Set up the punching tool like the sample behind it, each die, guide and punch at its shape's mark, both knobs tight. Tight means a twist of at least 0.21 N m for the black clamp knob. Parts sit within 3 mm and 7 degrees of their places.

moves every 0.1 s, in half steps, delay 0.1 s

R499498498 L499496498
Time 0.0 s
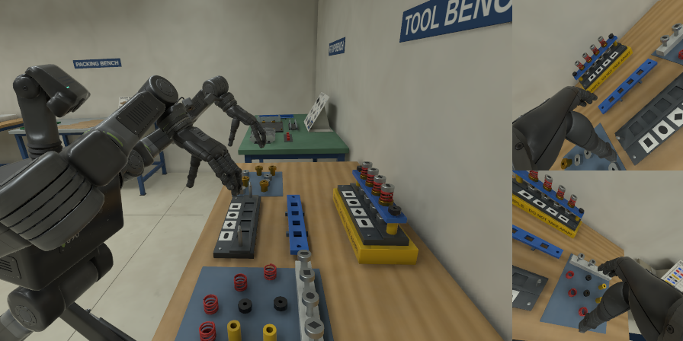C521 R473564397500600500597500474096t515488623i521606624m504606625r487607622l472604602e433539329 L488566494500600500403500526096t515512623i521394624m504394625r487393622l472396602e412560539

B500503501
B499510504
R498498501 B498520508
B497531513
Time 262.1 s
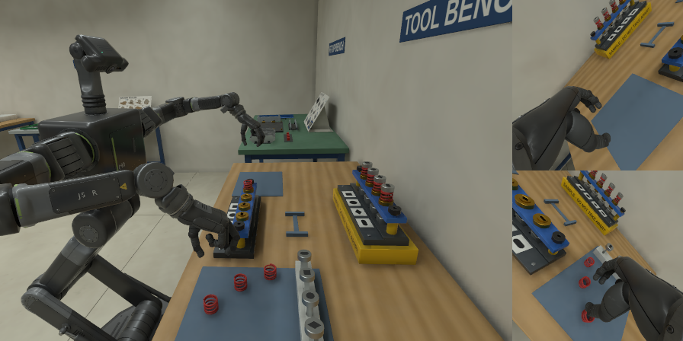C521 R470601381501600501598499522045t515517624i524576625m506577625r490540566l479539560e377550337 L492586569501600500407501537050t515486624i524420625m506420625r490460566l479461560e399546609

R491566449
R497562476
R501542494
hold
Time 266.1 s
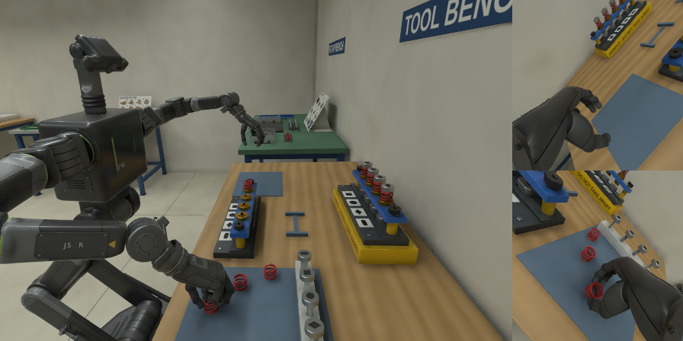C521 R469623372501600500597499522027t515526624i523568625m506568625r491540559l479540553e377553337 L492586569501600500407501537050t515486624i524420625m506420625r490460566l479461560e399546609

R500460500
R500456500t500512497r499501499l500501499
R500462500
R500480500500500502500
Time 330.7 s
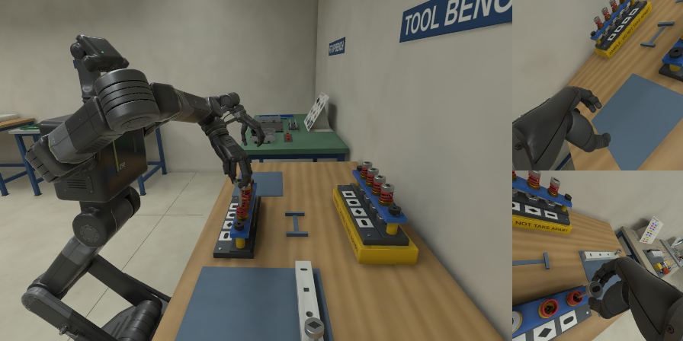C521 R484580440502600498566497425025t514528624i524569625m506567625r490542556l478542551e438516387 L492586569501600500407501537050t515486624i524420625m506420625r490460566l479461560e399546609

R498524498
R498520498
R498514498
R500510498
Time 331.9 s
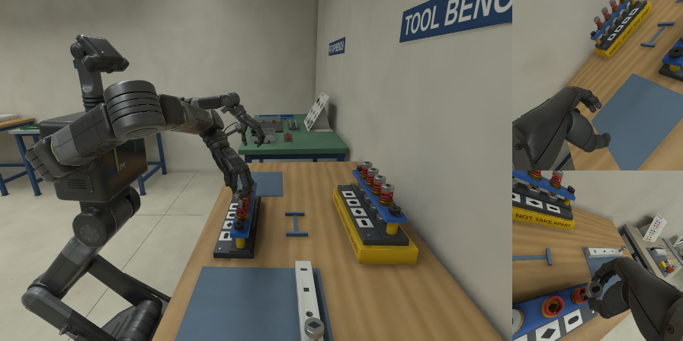C521 R484589440502600498566497425025t515527624i524568625m506566625r490543556l478542551e441520387 L492586569501600500407501537050t515486624i524420625m506420625r490460566l479461560e399546609

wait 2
R497510496
R497524496e505506505
R497532496
R498530498
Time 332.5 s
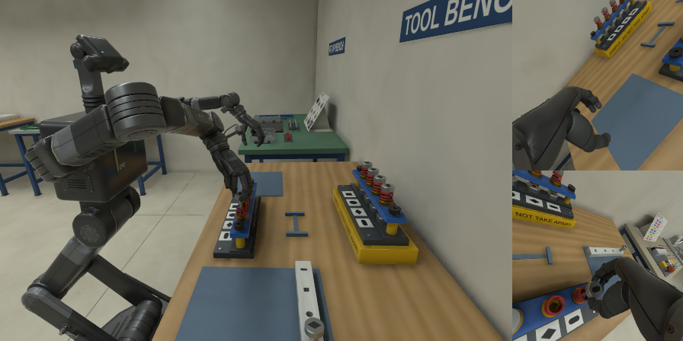C521 R484592439502600498566497425025t515527624i524568625m506566625r490543556l478542551e441521388 L492586569501600500407501537050t515486624i524420625m506420625r490460566l479461560e399546609

R498524498
R498520498t502519494i498488497m500492497
Rt501507498i499496499m500497499
Rt500499500i500501500m500501500
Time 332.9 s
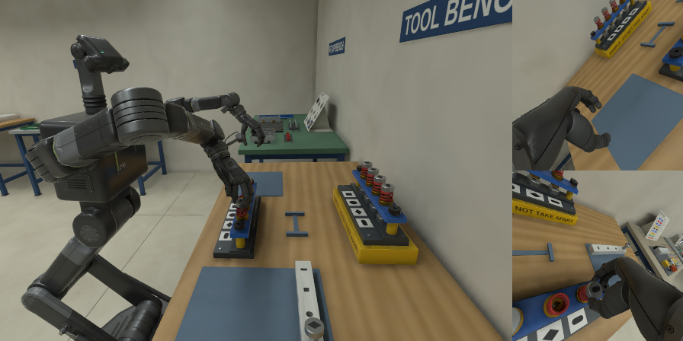C521 R484597440502600498566497425025t515527624i524569625m506566625r490543556l478542551e443524388 L492586569501600500407501537050t515486624i524420625m506420625r490460566l479461560e399546609

Rt500499500i500501500m500501500
Rt500499500i500502500m500502500
Rt500498500i500502500m500502500
Rt500493500i500505500m500505500r500499501l500499501
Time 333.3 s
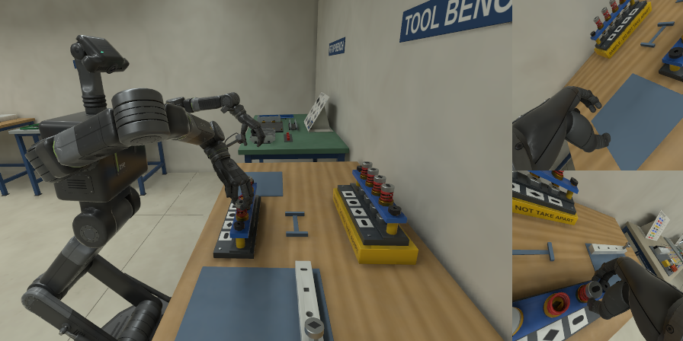C521 R484597439502600498566497425030t515525624i524571625m506569625r490543556l478542551e443524388 L492586569501600500407501537050t515486624i524420625m506420625r490460566l479461560e399546609

Rt500492500i500506500m500507500r500500503
Rt500495500i499503500r500498506l501498505
Rr500499503l501499504
Rr500497504
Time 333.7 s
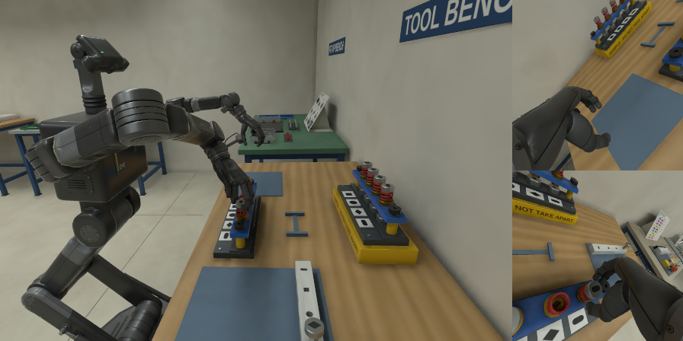C521 R484597439502600498566497425043t514518624i524577625m506576625r490541561l478539554e443524388 L492586569501600500407501537050t515486624i524420625m506420625r490460566l479461560e399546609

Rr500498503l500500502
Rr500499503
Rr500500502l500500502
hold
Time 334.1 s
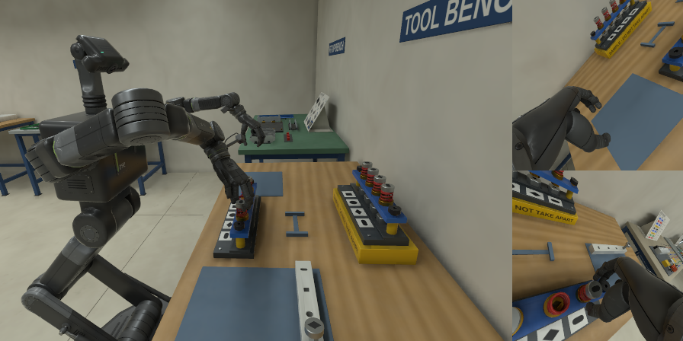C521 R484597439502600498566497425044t514517624i523576625m506576625r490539565l478539558e443524388 L492586569501600500407501537050t515486624i524420625m506420625r490460566l479461560e399546609

Rr500501501l500500502
R500484498r500501501
R500460498l501500501
R506440481t501499500i500501500m500501500l501500501
R516434451
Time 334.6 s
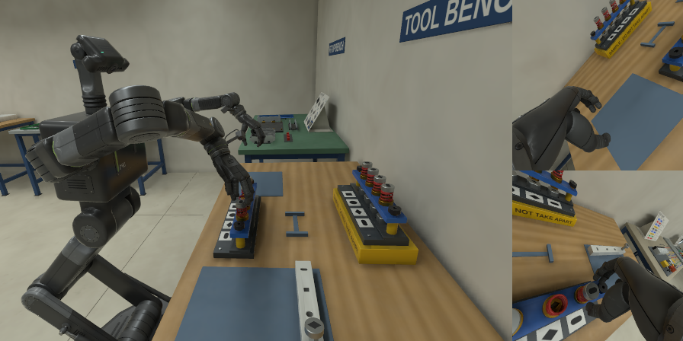C521 R485591439502600498566497425044t515517624i523576625m506576625r490540566l479539559e441521387 L492586569501600500407501537050t515486624i524420625m506420625r490460566l479461560e399546609

R526452420e462482445
R533480401e461498437
R538504392e463512434
R540516390e467526438
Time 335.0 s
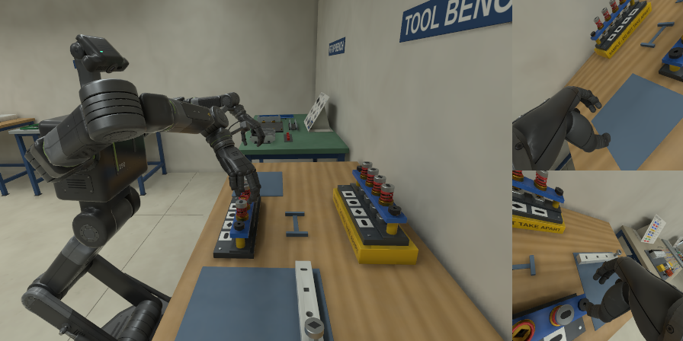C521 R491586421502600498566497425045t515517624i523577625m506577625r490540566l479539560e433520374 L492586569501600500407501537050t515486624i524420625m506420625r490460566l479461560e399546609

R540516394500500500500e469524446
R538520394e472524453
R538518394500502500500
R540516392
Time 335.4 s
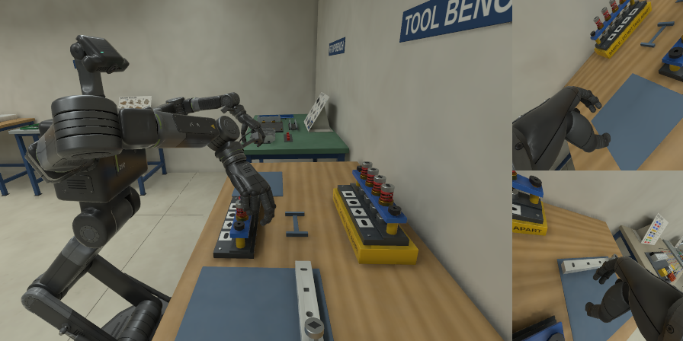C521 R499589400501600498566498425045t515517624i523577625m506577625r490540566l479539560e427525364 L492586569501600500407501537050t515486624i524420625m506420625r490460566l479461560e399546609

R540516392502500500500
R540518392e480522472
R538518392
R538518392
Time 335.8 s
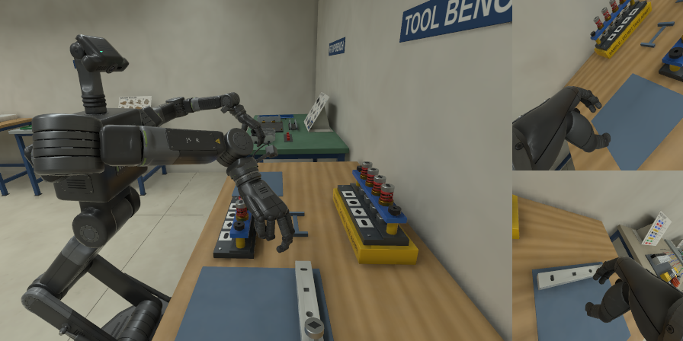C521 R508593378501600499566499425045t515517624i523577625m506577625r490540566l479539560e423530358 L492586569501600500407501537050t515486624i524420625m506420625r490460566l479461560e399546609

R538518392500502500500
R540518392
R541516396e510522503
R537518400e513520506
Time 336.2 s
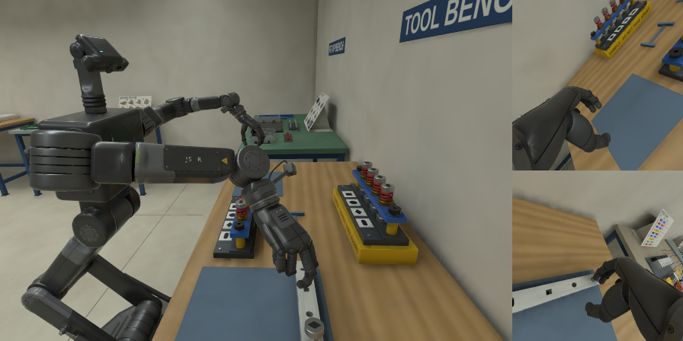C521 R516597357500600500565500424045t515517624i523577625m506577625r490540566l479539560e424535357 L492586569501600500407501537050t515486624i524420625m506420625r490460566l479461560e399546609

R531518415
R524518438
R515514464
hold
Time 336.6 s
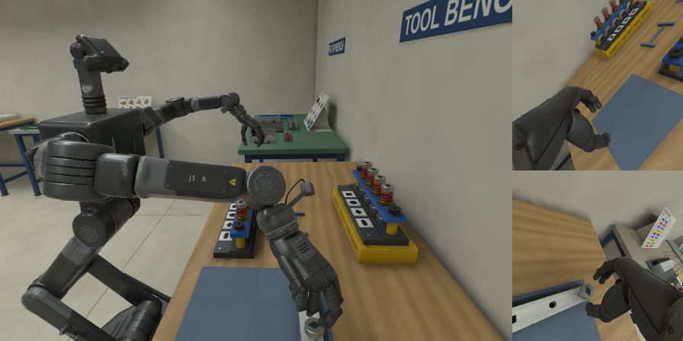C521 R521601343500600500565500424045t515517624i523577625m506577625r490540566l479539560e427540359 L492586569501600500407501537050t515486624i524420625m506420625r490460566l479461560e399546609

hold
hold
hold
hold
hold
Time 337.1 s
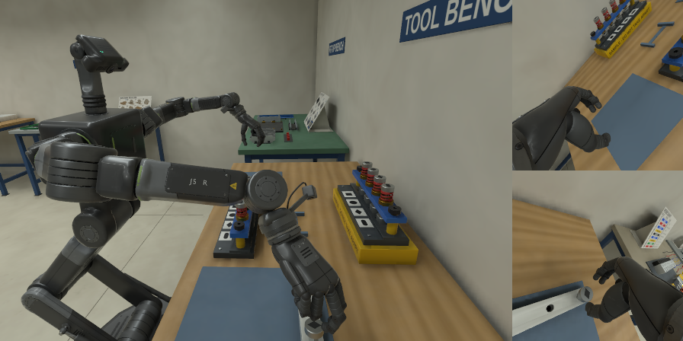C521 R521601343501600499565499424045t515517624i523577625m506577625r490540566l479539560e427540359 L492586569501600500407501537050t515486624i524420625m506420625r490460566l479461560e399546609

R498500500
R498500502
hold
hold
hold
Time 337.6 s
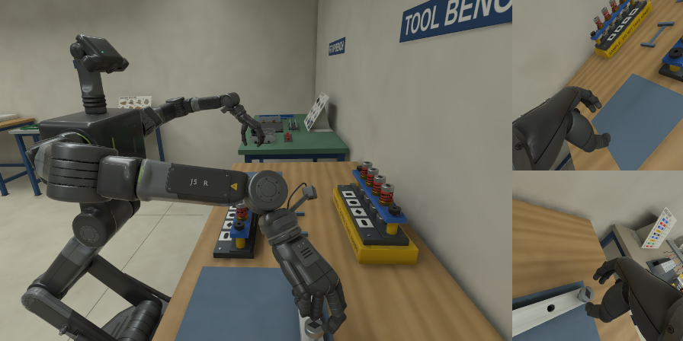C521 R521602343501600499565499424045t515517624i523577625m506577625r490540566l479539560e427540359 L492586569501600500407501537050t515486624i524420625m506420625r490460566l479461560e399546609

R498508498
R498518498
R498528498
R498530498
R498530498
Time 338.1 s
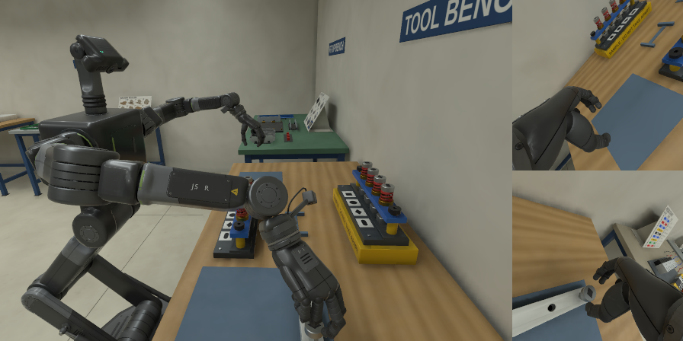C521 R521606343500600499565499424045t515517624i523577625m506577625r490540566l479539560e427542359 L492586569501600500407501537050t515486624i524420625m506420625r490460566l479461560e399546609

R498526500
R498516502
R498510500
R498502500
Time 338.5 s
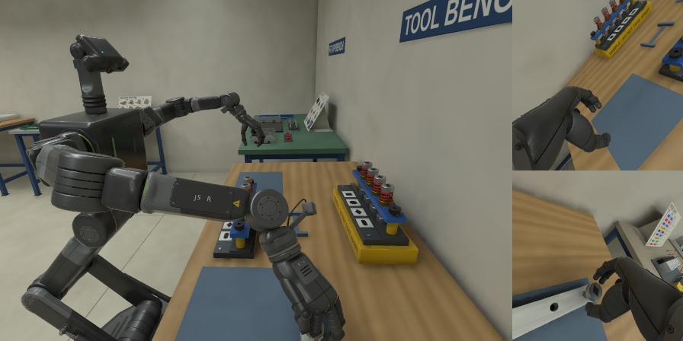C521 R521611343500600499565499424045t515517624i523577625m506577625r490540566l479539560e428544359 L492586569501600500407501537050t515486624i524420625m506420625r490460566l479461560e399546609

hold
hold
hold
Rt500505500i500494500m500495500
Rt500511500i500489500m500489500
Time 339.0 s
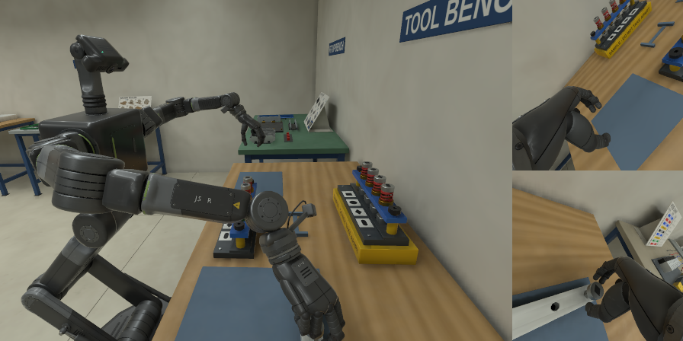C521 R521611343500600499565499424043t515517624i523576625m506576625r490540566l479539560e428545359 L492586569501600500407501537050t515486624i524420625m506420625r490460566l479461560e399546609

Rt500512500i500488500m500488500
Rt500510500i500495500m500493500
Rt500503499m500499499
Rt501514496i499493498m500495497r500500498l500500498
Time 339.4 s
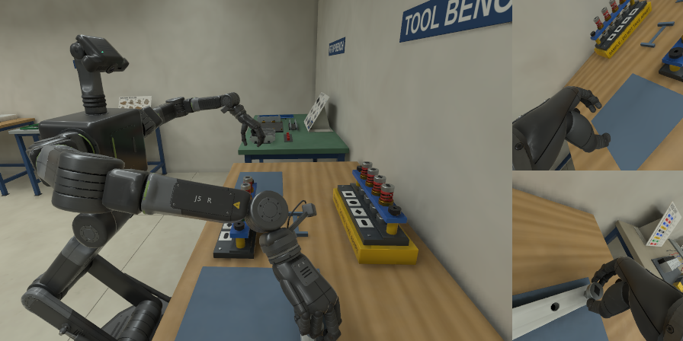C521 R521611343501600499565499424029t515524625i524568626m506568626r490540566l479539560e428544359 L492586569501600500407501537050t515486624i524420625m506420625r490460566l479461560e399546609

Rt502524492i498487496m500489495r500500497
Rt502527491i498486495m500488495r500500497l501500497
Rt503527491i498484495m500486495r500500497
Rr500500497l501500498
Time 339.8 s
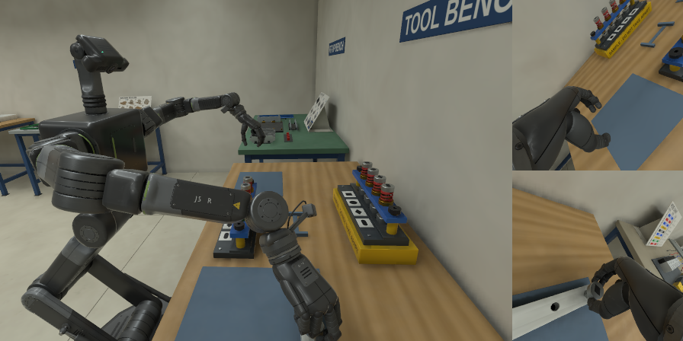C521 R521611343500600499565499424026t515526624i524567625m506567625r490540562l479539557e428545359 L492586569501600500407501537050t515486624i524420625m506420625r490460566l479461560e399546609

Rr500500497l500500498
R498494500r500500497l500500498
R498482500
R498462500t503528490r500501497l500501498e494480499
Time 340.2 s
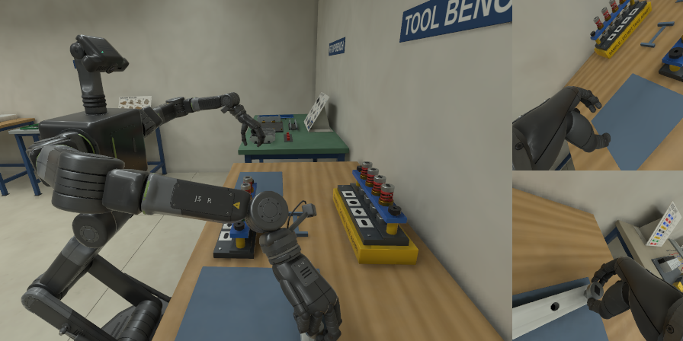C521 R521611343500600499565499424026t515525624i524567625m507567625r490540559l479539554e428544359 L492586569501600500407501537050t515486624i524420625m506420625r490460566l479461560e399546609

R498448498e492472499
R498442498
R498454498r499501499l500501498
R498474500
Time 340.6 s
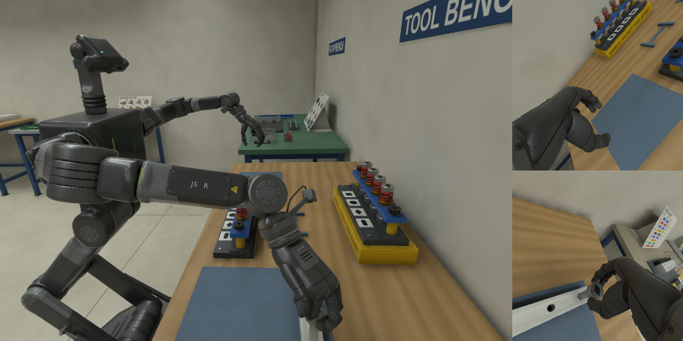C521 R521601343501600499565499424026t515526624i524567625m507567625r490541557l479541552e427539359 L492586569501600500407501537050t515486624i524420625m506420625r490460566l479461560e399546609

hold
Rt504527490r500502499
hold
R497494504500498500500
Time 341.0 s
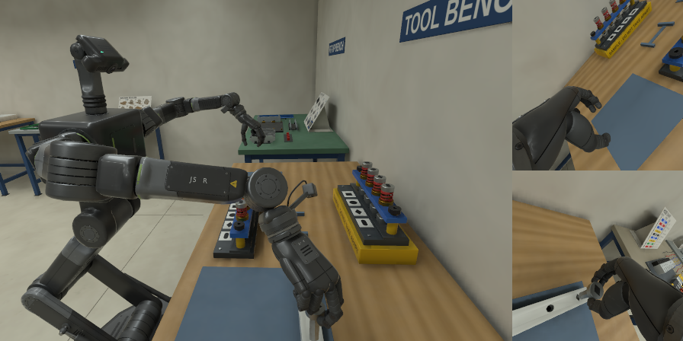C521 R521600343500600499565499424026t516526624i524567625m507567625r490543556l478541551e427539359 L492586569501600500407501537050t515486624i524420625m506420625r490460566l479461560e399546609

R489488526500494500500
R481480553500488500500
R472474580500480500500
R467468597500472500500e472472484
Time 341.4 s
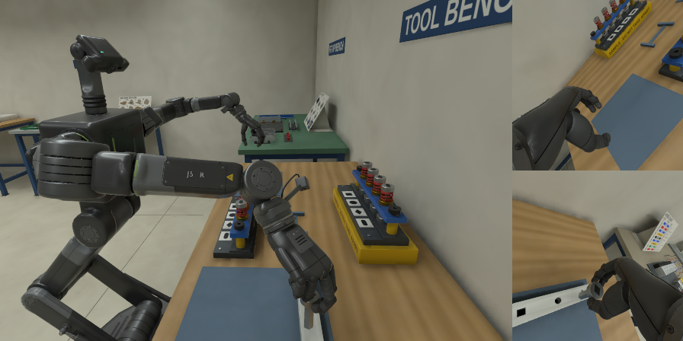C521 R518598352501600499571499429026t516526624i524567625m507567625r490543556l478541551e423537356 L492586569501600500407501537050t515486624i524420625m506420625r490460566l479461560e399546609

R464466610502466500500e472472486
R465466612502460500500e476474489
R464470610500456502500
R466464609500454500500
